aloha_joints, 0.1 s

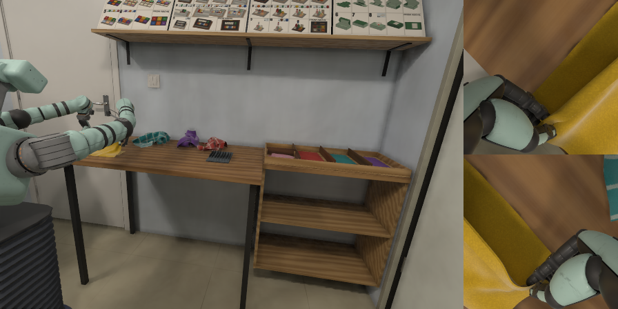R joints 115 36 -57 47 144 -146 95, 654 -117 851, -71 1 -71, 71 0 -71, 0, tips 7 36 103, 15 40 105, 3 46 106. L joints 116 35 -59 45 144 -144 93, 655 107 852, -71 0 -71, -71 0 71, 0, tips 13 -36 103, 18 -48 105, 4 -47 105. Torso joints 54. Base. Camera -438 -869 1158, 96 13 -27, 15 -99 6
[2.021, 0.605, -1.027, 0.779, 2.507, -2.520, 1.626, 0.00, 0.013, -0.036, 0.103, 0.018, -0.048, 0.105, 0.004, -0.047, 0.105, 2.000, 0.634, -1.002, 0.815, 2.512, -2.541, 1.654, 0.00, 0.007, 0.036, 0.103, 0.015, 0.040, 0.105, 0.003, 0.046, 0.106, 0.054, 0.000, 0.000, 0.000]

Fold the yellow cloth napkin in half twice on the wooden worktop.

[2.019, 0.564, -1.007, 0.697, 2.447, -2.505, 1.564, 0.00, 0.015, -0.052, 0.095, 0.017, -0.035, 0.100, 0.004, -0.042, 0.102, 1.996, 0.604, -0.984, 0.760, 2.463, -2.529, 1.609, 0.00, 0.015, 0.052, 0.096, 0.017, 0.029, 0.100, 0.004, 0.038, 0.102, 0.054, 0.000, 0.000, 0.000]
